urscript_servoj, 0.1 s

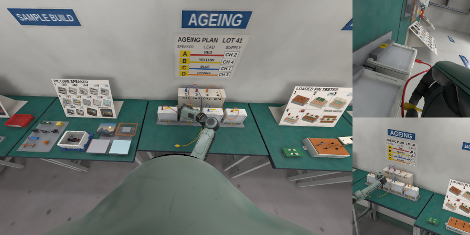R joints 30 9 102 70 -77 -136, 659 -79 915, 93 4 -37, -1 100 10, 0, tips 21 43 128, 25 68 131, 8 54 76, -14 51 67. Torso joints 605. Base. Camera 102 -1 1575, 58 -1 -81, -2 -100 0
servoj([0.5156, 0.1495, 1.7798, 1.2143, -1.3462, -2.3817])
rq_move(255)
set_thumb([0.021, 0.043, 0.128])
set_index([0.025, 0.068, 0.131])
set_middle([0.008, 0.054, 0.076])
set_ring([-0.014, 0.051, 0.067])
set_torso([0.605])
set_base([0.000, 0.000, 0.0000])

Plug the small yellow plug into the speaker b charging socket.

servoj([0.4884, 0.1019, 1.8363, 1.1560, -1.2423, -2.3277])
rq_move(254)
set_thumb([0.023, 0.051, 0.124])
set_index([0.026, 0.058, 0.126])
set_middle([0.008, 0.053, 0.076])
set_ring([-0.014, 0.050, 0.068])
set_base([0.000, 0.000, -0.0001])
